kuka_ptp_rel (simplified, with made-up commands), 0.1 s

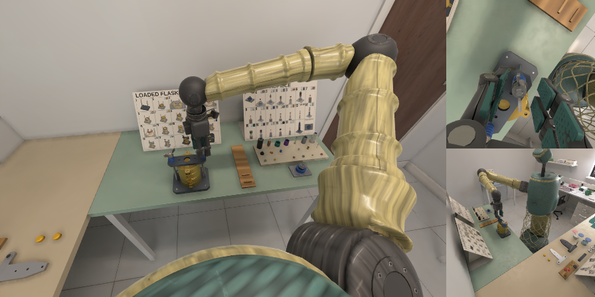R joints 123 59 60 128 102 80 164, 570 -244 979, 0 -1 -100, -98 18 -1, 44. Torso joints 596. Base. Head -33 44. Camera 118 -46 1449, 60 -40 -70, -55 -83 0

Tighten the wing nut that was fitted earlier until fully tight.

PTP_REL {A1 -0.03, A2 -0.09, A3 0.00, A4 -0.04, A5 0.00, A6 -0.04, A7 0.04}
